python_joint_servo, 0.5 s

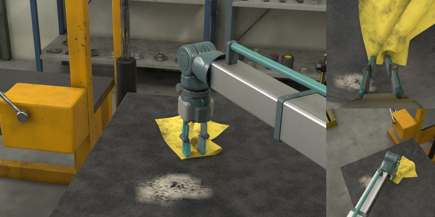R joints -38 89 143 204 0 -89 6, 685 498 900, -1 0 -100, 53 -85 -1, 26. Torso joints 655. Base. Camera -442 364 1547, 89 17 -43, 19 -98 1
arm.servo_j([-0.664, 1.550, 0.143, 0.204, 0.005, -1.552, 0.103])
arm.gripper.move(0.026)
torso.move(0.655)
base.move(0.000, 0.000, 0.000)

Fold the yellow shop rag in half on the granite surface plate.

arm.servo_j([-0.658, 1.583, 0.147, 0.208, 0.017, -1.589, 0.058])
arm.gripper.move(0.042)
